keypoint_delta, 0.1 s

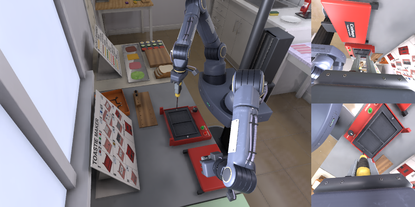R 120 671 821, 2 100 -1, -52 0 -85, 29. L 197 684 403, -14 71 69, -98 0 -20, 18. Base. Camera 1691, -1 69 73, 100 1 0

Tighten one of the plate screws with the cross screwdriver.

R499502500485501476515500525 L500500500 B500500500
